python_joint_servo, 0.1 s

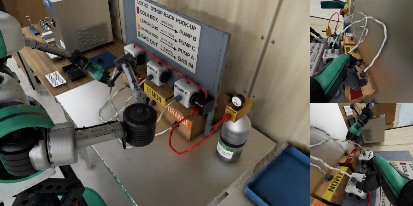R joints 88 23 -88 93 61 -43 -22, 558 96 291, 63 0 -77, 1 100 0, 19, tips 15 23 124, 15 71 125, 6 43 74, -10 40 66, -22 39 60. L joints 87 73 -119 85 -16 29 32, 522 362 106, 64 2 -77, -3 100 0, 19, tips 15 -23 124, 15 -71 125, 6 -43 74, -10 -40 66, -21 -39 59. Torso joints 315. Base. Camera 67 -696 944, 45 59 -67, 79 -61 -1
right.servo_j([1.531, 0.395, -1.528, 1.623, 1.058, -0.751, -0.389])
right.gripper.move(0.019)
right.move_thumb(0.015, 0.023, 0.124)
right.move_index(0.015, 0.071, 0.125)
right.move_middle(0.006, 0.043, 0.074)
right.move_ring(-0.010, 0.040, 0.066)
right.move_little(-0.022, 0.039, 0.060)
left.servo_j([1.527, 1.272, -2.074, 1.490, -0.286, 0.500, 0.554])
left.gripper.move(0.019)
left.move_thumb(0.015, -0.023, 0.124)
left.move_index(0.015, -0.071, 0.125)
left.move_middle(0.006, -0.043, 0.074)
left.move_ring(-0.010, -0.040, 0.066)
left.move_little(-0.021, -0.039, 0.059)
torso.move(0.315)
base.move(0.000, 0.000, 0.000)

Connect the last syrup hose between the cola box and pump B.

right.servo_j([1.551, 0.482, -1.510, 1.812, 1.014, -0.828, -0.282])
right.move_index(0.015, 0.070, 0.125)
right.move_little(-0.021, 0.039, 0.060)
left.servo_j([1.536, 1.427, -2.090, 1.598, -0.334, 0.530, 0.526])
left.move_thumb(0.014, -0.023, 0.125)
left.move_index(0.015, -0.070, 0.125)
